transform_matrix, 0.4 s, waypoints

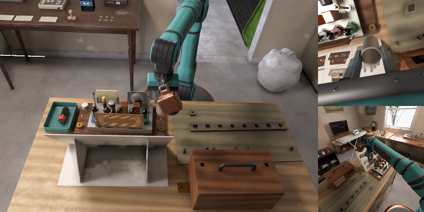R 607 -239 222, 0 1 -100, 12 99 1, 38. Camera 1328 -368 954, -68 11 -72, 11 99 5
matrix: -0.993 0.116 0.003 0.607 0.116 0.993 0.012 -0.239 -0.001 0.012 -1.000 0.222; gripper: 0.038

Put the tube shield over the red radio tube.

matrix: -0.993 0.116 -0.002 0.562 0.116 0.993 0.005 -0.352 0.003 0.005 -1.000 0.222; gripper: 0.033
